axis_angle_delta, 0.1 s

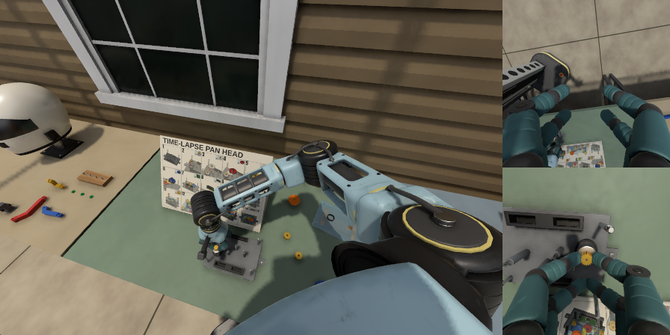R 368 -51 52, -2 0 -100, 66 75 -1, 10, tips 19 -12 131, 19 14 131, -19 6 129, -19 -6 129. L 236 472 371, 0 0 -100, 82 57 0, 40, tips 19 28 131, 19 -28 131, -19 -28 131, -19 27 131. Base. Head -30 48. Camera 120 -38 676, 58 -34 -74, -50 -87 0

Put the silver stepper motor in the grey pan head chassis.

right position: -0.1 0.0 -0.6; gripper: 0.0; thumb: 0.0 0.7 -0.3; index: 0.0 -1.1 -0.4; middle: 0.0 -0.4 -0.2; ring: 0.0 0.4 -0.2
left position: 0.0 0.0 0.0; rotation: 0.62 -0.78 -0.10 0.1; gripper: 4.0; thumb: 0.0 0.0 0.0; index: 0.0 0.0 0.0; middle: 0.0 0.0 0.0; ring: 0.0 0.1 0.0
base: 0.0 0.0 0.0
